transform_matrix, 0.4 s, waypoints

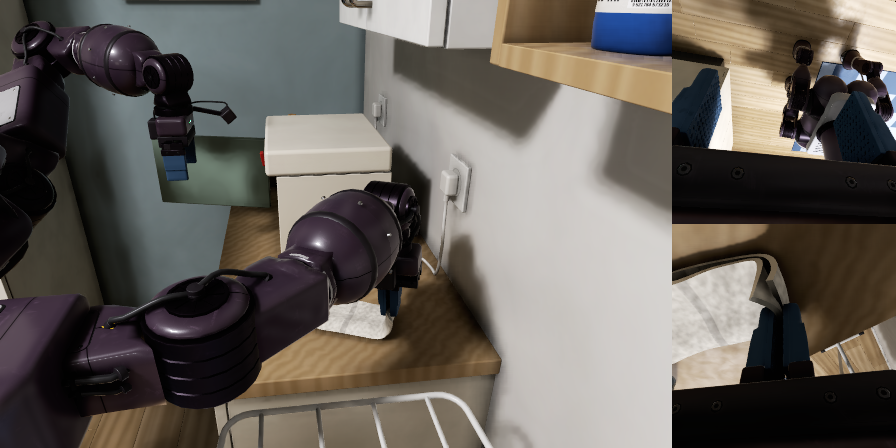R 895 50 849, 7 -3 -100, 91 -41 8, 5. L 534 351 1001, 0 0 -100, 0 -100 0, 94. Camera 728 -550 1292, 11 89 -44, 99 -13 0
right matrix: 0.414 0.908 0.071 0.895 0.910 -0.413 -0.033 0.050 -0.001 0.078 -0.997 0.849; gripper: 0.005
left matrix: 1.000 0.002 -0.002 0.534 0.002 -1.000 0.003 0.351 -0.002 -0.003 -1.000 1.001; gripper: 0.094

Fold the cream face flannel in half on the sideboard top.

right matrix: 0.414 0.847 0.334 0.860 0.910 -0.387 -0.145 0.065 0.006 0.364 -0.932 0.872; gripper: 0.004
left matrix: 1.000 0.002 -0.001 0.534 0.002 -1.000 0.003 0.350 -0.001 -0.003 -1.000 1.002
